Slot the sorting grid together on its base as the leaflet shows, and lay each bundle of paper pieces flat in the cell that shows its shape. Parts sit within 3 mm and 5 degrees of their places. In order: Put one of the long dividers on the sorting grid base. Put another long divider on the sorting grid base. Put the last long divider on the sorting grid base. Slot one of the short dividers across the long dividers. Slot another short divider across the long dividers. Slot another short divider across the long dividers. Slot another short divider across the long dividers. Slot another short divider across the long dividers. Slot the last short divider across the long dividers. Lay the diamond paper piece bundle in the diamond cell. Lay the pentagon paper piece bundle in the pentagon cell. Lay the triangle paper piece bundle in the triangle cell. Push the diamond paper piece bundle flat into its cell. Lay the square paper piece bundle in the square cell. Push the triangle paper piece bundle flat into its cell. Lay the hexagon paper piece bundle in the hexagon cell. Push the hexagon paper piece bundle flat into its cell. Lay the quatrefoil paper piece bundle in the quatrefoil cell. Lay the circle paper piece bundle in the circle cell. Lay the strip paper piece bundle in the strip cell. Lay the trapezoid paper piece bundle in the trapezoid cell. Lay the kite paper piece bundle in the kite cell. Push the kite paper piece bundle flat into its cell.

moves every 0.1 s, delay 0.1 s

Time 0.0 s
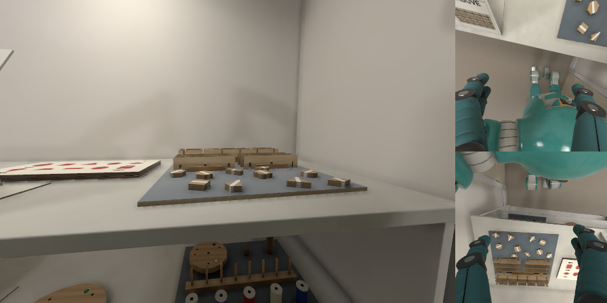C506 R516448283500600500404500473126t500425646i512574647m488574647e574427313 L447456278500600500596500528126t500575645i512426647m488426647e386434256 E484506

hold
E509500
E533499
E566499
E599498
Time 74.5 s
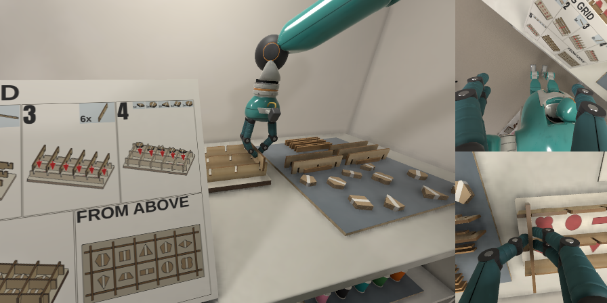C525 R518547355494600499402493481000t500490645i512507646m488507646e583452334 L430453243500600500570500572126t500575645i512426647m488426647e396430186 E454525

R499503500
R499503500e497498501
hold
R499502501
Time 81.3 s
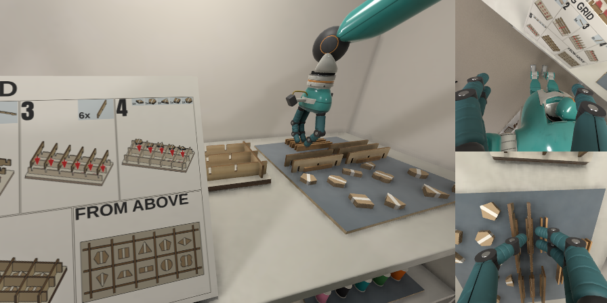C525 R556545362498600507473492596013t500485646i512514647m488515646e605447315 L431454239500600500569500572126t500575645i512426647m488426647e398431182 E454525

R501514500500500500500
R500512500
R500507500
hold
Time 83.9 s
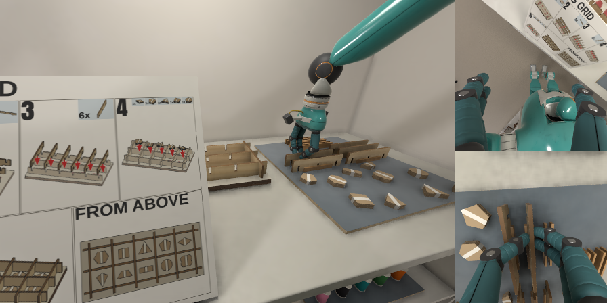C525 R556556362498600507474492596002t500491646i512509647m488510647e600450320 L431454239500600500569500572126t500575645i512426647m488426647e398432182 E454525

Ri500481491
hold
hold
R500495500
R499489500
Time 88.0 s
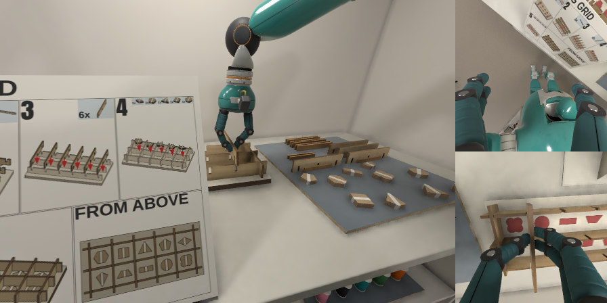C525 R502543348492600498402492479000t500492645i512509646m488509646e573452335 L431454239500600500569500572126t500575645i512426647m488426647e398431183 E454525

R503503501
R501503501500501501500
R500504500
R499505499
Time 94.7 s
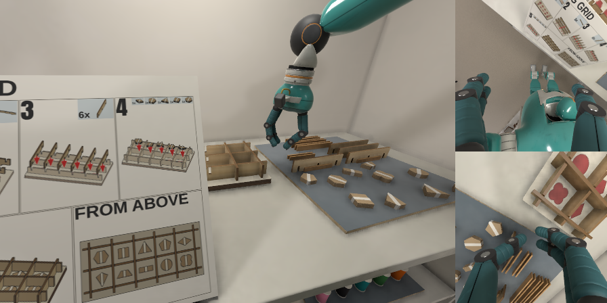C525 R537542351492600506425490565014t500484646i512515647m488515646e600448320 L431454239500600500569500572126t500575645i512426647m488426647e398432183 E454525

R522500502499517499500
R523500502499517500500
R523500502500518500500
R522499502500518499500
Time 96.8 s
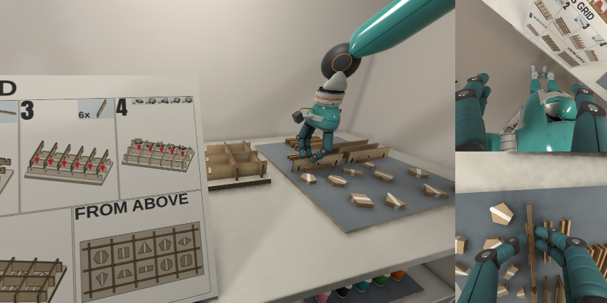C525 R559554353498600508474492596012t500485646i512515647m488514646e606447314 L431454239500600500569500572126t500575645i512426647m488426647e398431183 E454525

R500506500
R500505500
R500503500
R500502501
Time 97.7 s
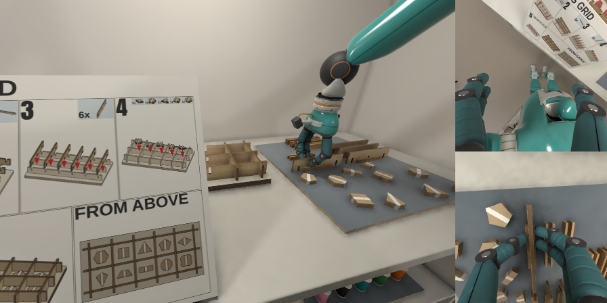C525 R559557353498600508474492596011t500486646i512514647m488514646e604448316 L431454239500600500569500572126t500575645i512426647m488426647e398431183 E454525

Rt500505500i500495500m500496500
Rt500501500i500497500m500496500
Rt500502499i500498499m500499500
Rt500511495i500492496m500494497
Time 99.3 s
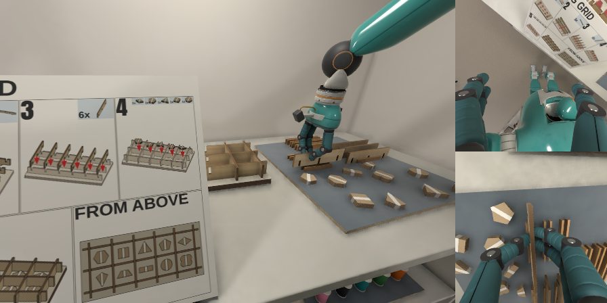C525 R559551353498600508474492596000t500492645i512509646m488509646e606446314 L431454239500600500569500572126t500575645i512426647m488426647e398431183 E454525

R498470501500499500500
R491474500500494500500
R483482499500489500500
R475492498500485500500m500482491
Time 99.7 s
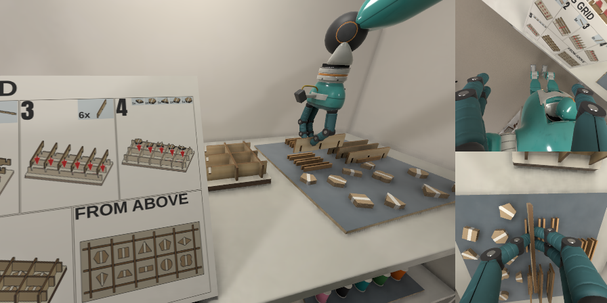C525 R556540353497600508469492595000t500492645i512509647m488510646e609444309 L431454239500600500569500572126t500575645i512426647m488426647e398432183 E454525

R471498497500483499500
R470501497500482499500
R470500496500481500500
R470500496500481501500
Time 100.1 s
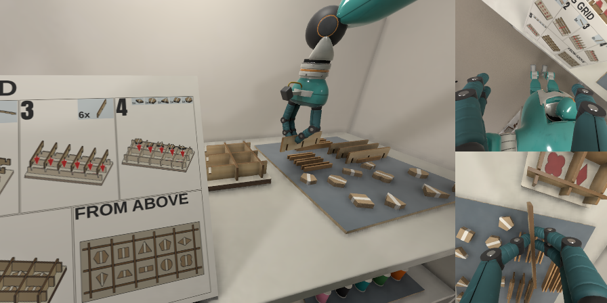C525 R544539352496600507445492583000t500493645i512509647m488510646e605446314 L431454239500600500569500572126t500575645i512426647m488426647e398432183 E454525

R470501497500482501500
R469501497500482500500
R468501497500481500500
R469500497500481500500
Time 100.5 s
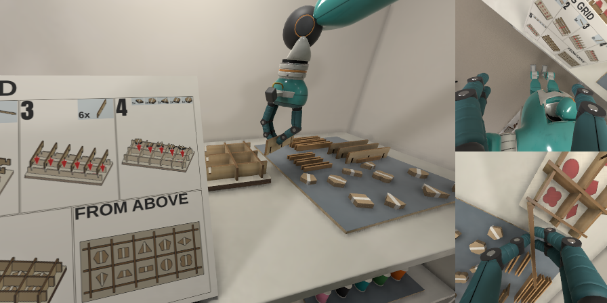C525 R530539350494600505424492565000t500493645i512509647m488510646e598448321 L431454239500600500569500572126t500575645i512426647m488426647e398431183 E454525

R470500496500482501500
R470500495500482501500
R470500496500482500500e477503514
R470500497501482500500t500521488i500480490
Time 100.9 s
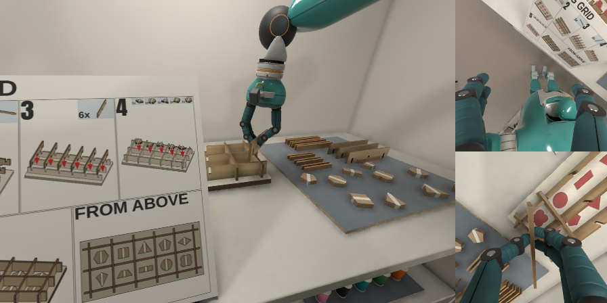C525 R517539348492600503409491541000t500493645i512509647m488510646e590451328 L431454239500600500569500572126t500575645i512426647m488426647e398431183 E454525

R469499497501482501500
R470501496500481500500
R469499497500481500500
R469499497500482500500
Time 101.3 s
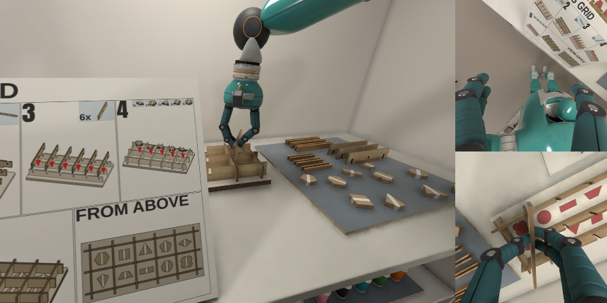C525 R503538350491600501401491515000t500493645i512509647m488510646e578452336 L430453243500600500570500572126t500575645i512426647m488426647e396430186 E454525

R470500497500483501500
R472501497500483501500
R475502497500485500500
R480504498500489500500e480502504
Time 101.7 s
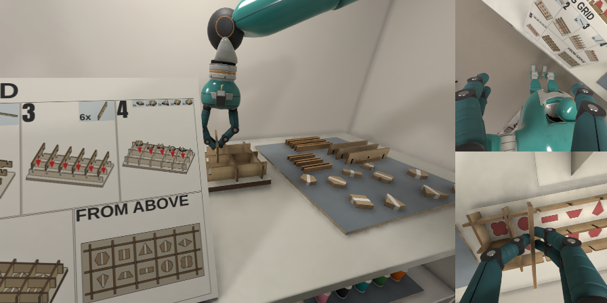C525 R490538349491600499401491489000t500493645i512509647m488510646e567455339 L430453243500600500570500572126t500575645i512426647m488426647e396430186 E454525

R486506498500493501500
R493508499501496501500
R498508500
R500506500500500500500
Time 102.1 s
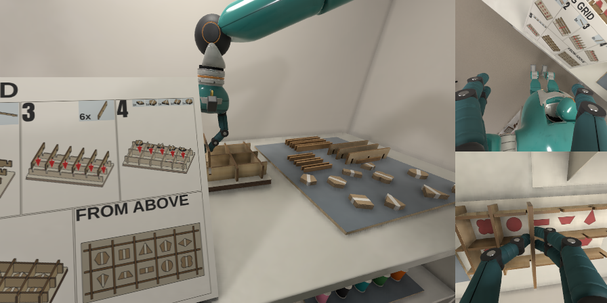C525 R485540348490600498403490479000t500493645i512509647m488510646e561456341 L430452243500600500570500572126t500575645i512426647m488426647e396430186 E454525

hold
hold
hold
R501499500501501500500
R502500500503501500500
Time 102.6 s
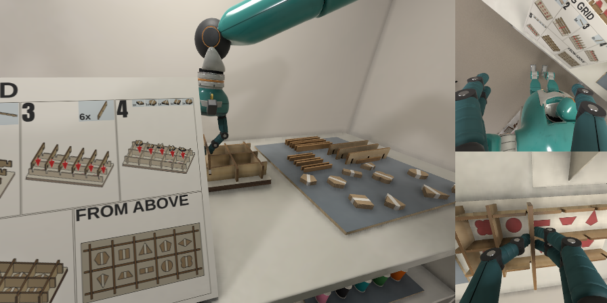C525 R485542348490600498403490480000t500493645i512509647m488510646e560457341 L430452243500600500570500572126t500575645i512426647m488426647e396430186 E454525

R502500500503501500500t500520489m500481490
R501501500503501500500
hold
hold
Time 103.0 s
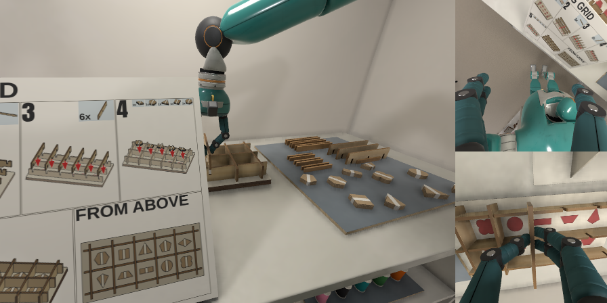C525 R486542348490599503402491481000t500492645i512509647m488509646e561456341 L430452243500600500570500572126t500575645i512426647m488426647e396430186 E454525

hold
R500501500502499500500
R500503499503499500500
R500505499503499501500
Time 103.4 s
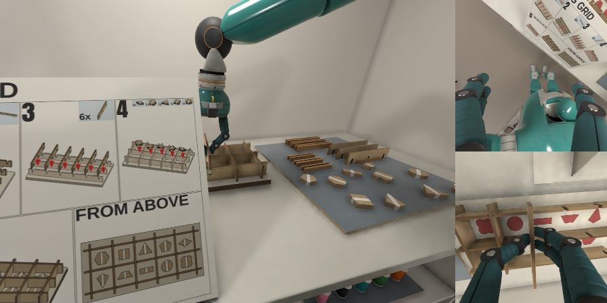C525 R486542348490599504402491480000t500492645i512509647m488509646e561456341 L430452243500600500570500572126t500575645i512426647m488426647e396430186 E454525

R500506499
R501507500501500500500
R500507499
R500507499501500500500
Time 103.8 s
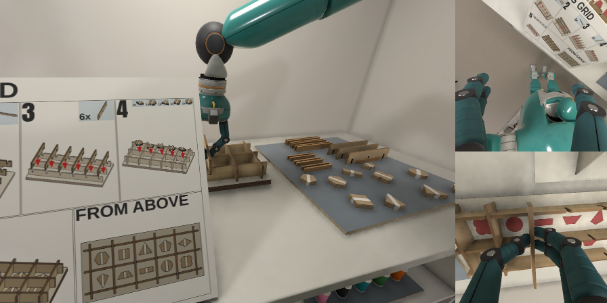C525 R486544348490599507403491479000t500492645i512509647m488509646e561457341 L430452243500600500570500572126t500575645i512426647m488426647e396430186 E454525

R500506500
R501505500
R501503500
R500503500
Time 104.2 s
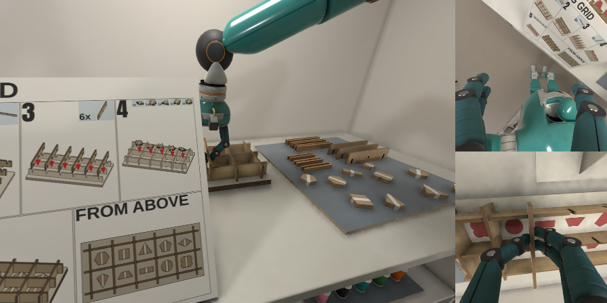C525 R486547348490599508403492479000t500492645i512509647m488509646e560459341 L430452243500600500570500572126t500575645i512426647m488426647e396430186 E454525

R500503500
R500503500
R501503500
R501503500
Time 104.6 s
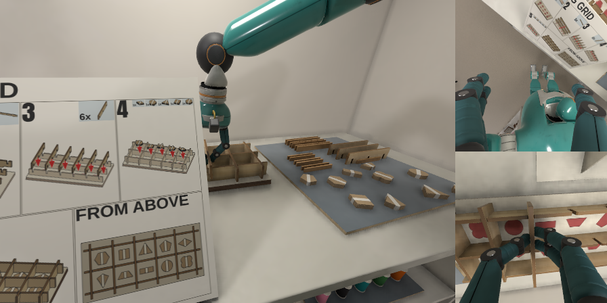C525 R486548348490599508403491479000t500493645i512509647m488509646e560459341 L430452243500600500570500572126t500575645i512426647m488426647e396430186 E454525

R501504500
hold
hold
hold
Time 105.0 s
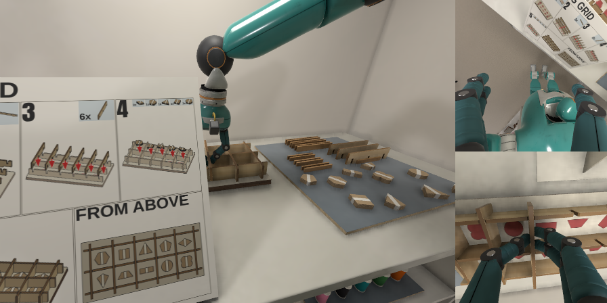C525 R486549348490599508403491479000t500493645i512509647m488509646e560460341 L430452243500600500570500572126t500575645i512426647m488426647e396430186 E454525

R500502500
R500503501
R500504501499500500500
R500504501498500500500
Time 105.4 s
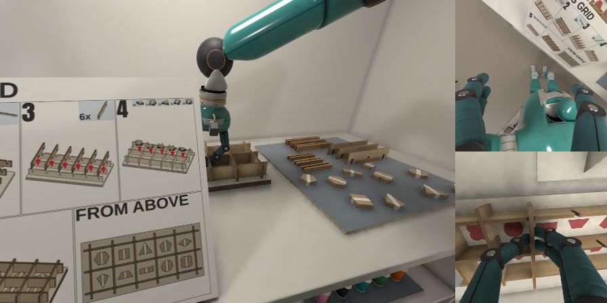C525 R486550348490599508403491479000t500492645i512509647m488509646e559460341 L430452243500600500570500572126t500575645i512426647m488426647e396430186 E454525

R500505500
R500505500
R500505500
R499504501
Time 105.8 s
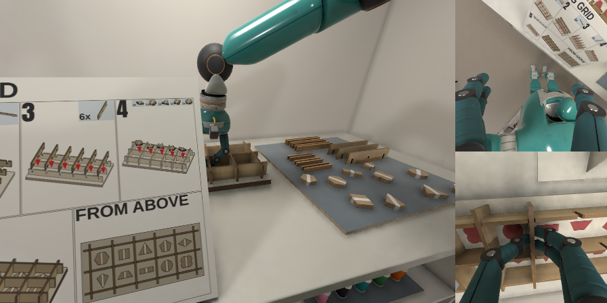C525 R486552348490599506403491479000t500492645i512509647m488509646e559461342 L430452243500600500570500572126t500575645i512426647m488426647e396430186 E454525

hold
R499503500
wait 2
R500502500
Rt500515493i500484493m500485493
Rt500505498i500494498m500495498
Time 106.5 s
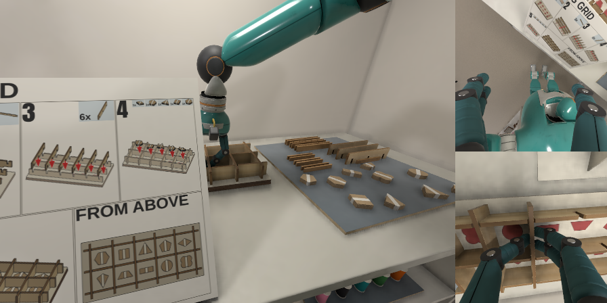C525 R485553348490599506403491479001t500492645i512509647m488509646e558462342 L430453243500600500570500572126t500575645i512426647m488426647e396430186 E454525

Rt500499500i500501500m500501500
Rt500498500i500502500m500502500
Rt500497500i500503500m500503500
Rt500496500i500504500m500504500
Rt500494500i500504500m500505500
R500499500m500502500
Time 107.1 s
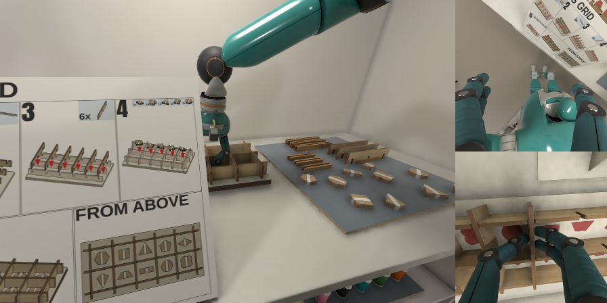C525 R485553348490599506403491479008t500488645i512513647m488513646e558462342 L430452243500600500570500572126t500575645i512426647m488426647e396430186 E454525

Rm500501500
hold
hold
hold
R500494500
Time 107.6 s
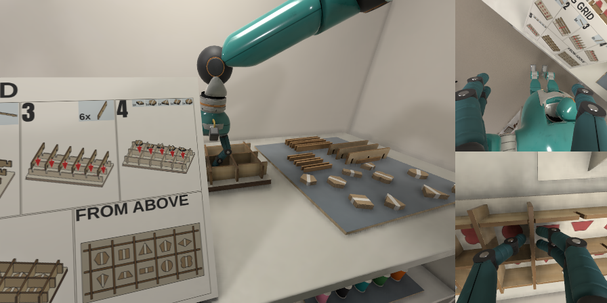C525 R485553348490599506403491479015t500483645i512515647m488515646e559462342 L430452243500600500570500572126t500575645i512426647m488426647e396430186 E454525

R500487501
R500481501
R502479501500501500500
R512480503500505499500
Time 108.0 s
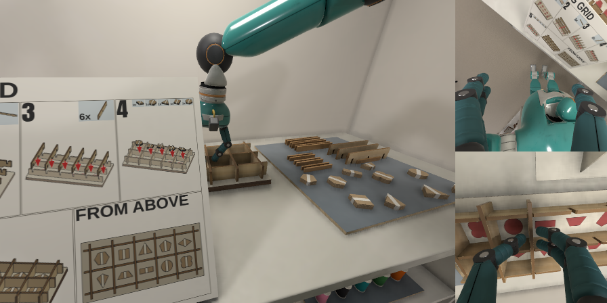C525 R485547349489599506403491479015t500483645i512515647m488515646e560460341 L430452243500600500570500572126t500575645i512426647m488426647e396430186 E454525

R524482508500509499500
R535490511499513500500e530487492
R544497514498516500500i500499499
R547500516499518500500i500500499
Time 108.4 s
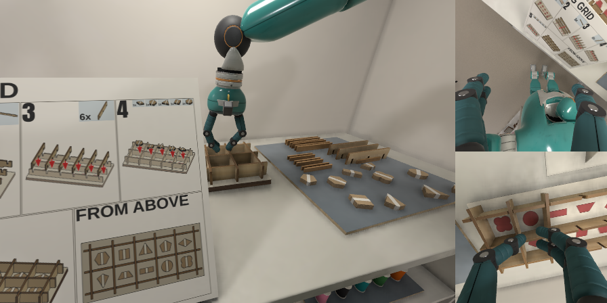C525 R500541353491599507400491498015t500483645i512515647m488515646e573453338 L430452243500600500570500572126t500575645i512426647m488426647e396430186 E454525

R549501517499519500500i500499500
R549500517499518500500i500500501
R549501516499518500500
R548501516499518500500
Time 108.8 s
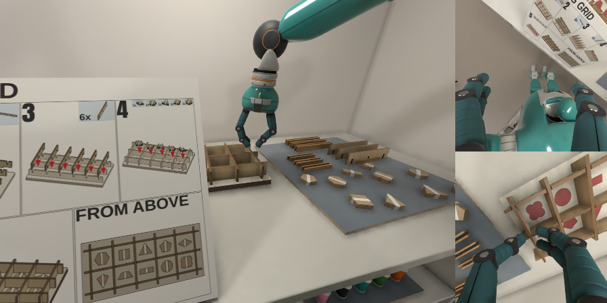C525 R519541360493599508403491522015t500483645i512515647m488515646e585451333 L430453243500600500570500572126t500575645i512426647m488426647e396430186 E454525

R548500515499518500500
R548500515499518500500t500501500
R548500515499518500500
R548499516499518500500
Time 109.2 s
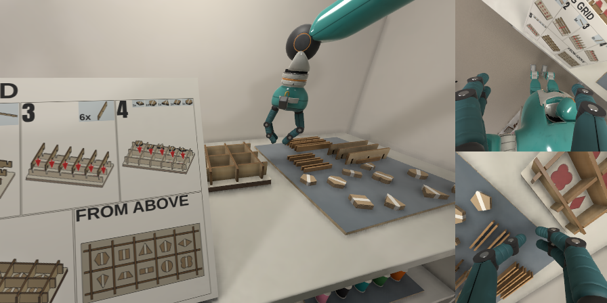C525 R540541366494600508413491548014t500484645i512515647m488515646e596448325 L430453243500600500570500572126t500575645i512426647m488426647e396430186 E454525

R548499517499518500500
R548499517499518500500
R547499517499518500500m500501500
R548499517499518500500m500499500e509499490
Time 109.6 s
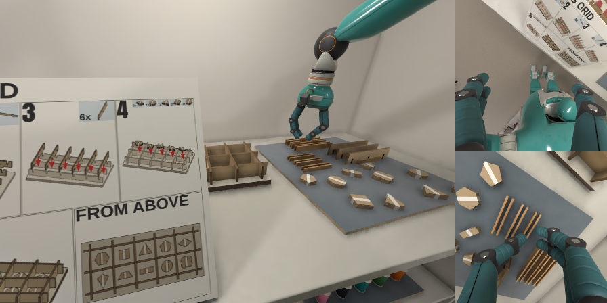C525 R561541373496600507429492570014t500484645i512515647m488515646e603445319 L430453243500600500570500572126t500575645i512426647m488426647e396430186 E454525

R548499517500518501500
R548499516500518501500
R550499515500518500500
R548500515499518500500
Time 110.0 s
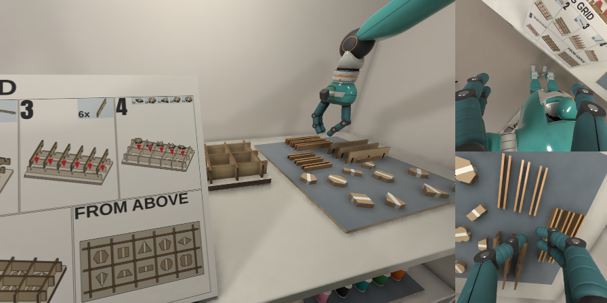C525 R583541378497600508451492587013t500484645i512515647m488515646e607446313 L431454239500600500569500572126t500575645i512426647m488426647e398431183 E454525

R544501515499516500500i500499499m500501500
R535506513500513500500m500500501
R525512509500510500500
R514515505m500499500
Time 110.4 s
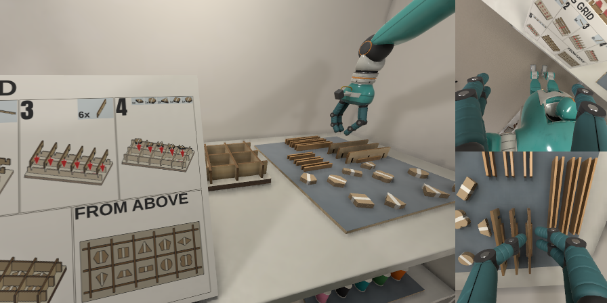C525 R600543383498600507471493595013t500484645i512514646m488515647e606447314 L431454239500600500569500572126t500575645i512426647m488426647e398431183 E454525

R505515502
R501514500501500500500
R500511499
R500506499
